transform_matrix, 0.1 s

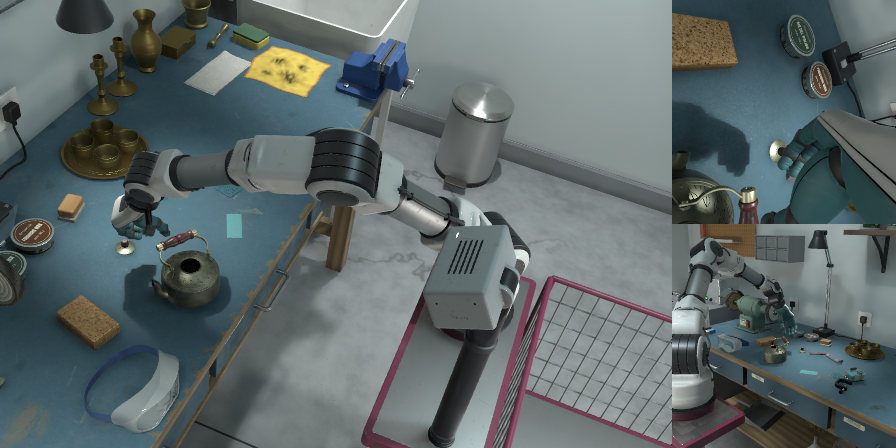R 912 53 118, -24 -49 -84, 92 16 -36, 47, tips 15 15 125, 21 78 125, 4 78 126, -13 78 122. Camera 286 998 1242, 19 -70 -69, -92 -36 12
matrix: -0.307 0.920 -0.243 0.912 0.859 0.158 -0.487 0.053 -0.410 -0.359 -0.839 0.118; gripper: 0.047; thumb: 0.015 0.015 0.125; index: 0.021 0.078 0.125; middle: 0.004 0.078 0.126; ring: -0.013 0.078 0.122

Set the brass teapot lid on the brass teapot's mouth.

matrix: -0.384 0.905 -0.185 0.928 0.866 0.283 -0.412 0.047 -0.321 -0.319 -0.892 0.129; thumb: 0.014 0.016 0.125; index: 0.021 0.078 0.126; middle: 0.004 0.077 0.125
